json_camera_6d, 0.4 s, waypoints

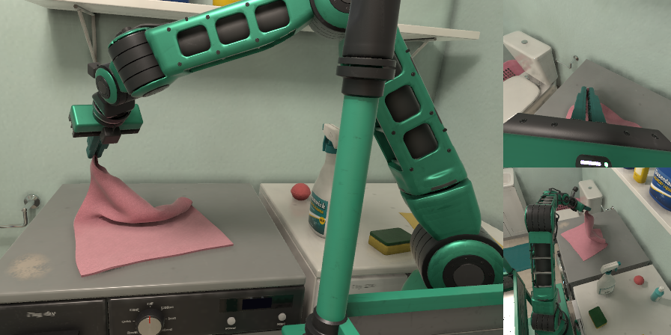R -362 -37 861, -50 41 76, 80 -12 59, 6. Camera 1266, 7 -96 -28
{"arm": {"position": [-0.362, -0.037, 0.861], "rotation": [-0.333, -0.903, 0.272, 0.801, -0.119, 0.586], "gripper": 0.006}}

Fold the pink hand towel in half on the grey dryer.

{"arm": {"position": [-0.361, -0.035, 0.857], "rotation": [-0.328, -0.905, 0.270, 0.803, -0.117, 0.584], "gripper": 0.007}}
